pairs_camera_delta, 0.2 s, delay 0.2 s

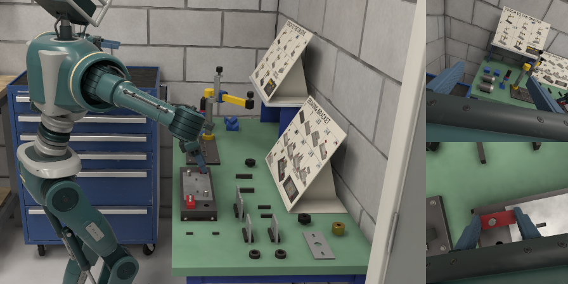R -34 83 1708, 38 85 36, 8 35 -93, 58. L -419 -421 2118, 98 11 16, 12 29 -95, 110. Base. Camera 750, 4 -93 -36

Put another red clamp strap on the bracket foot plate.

R: position x=+0 y=-1 z=-1 grip=+14 | L: position x=+0 y=+0 z=+0 | base forward=+0 left=+0 turn_left=+0.0
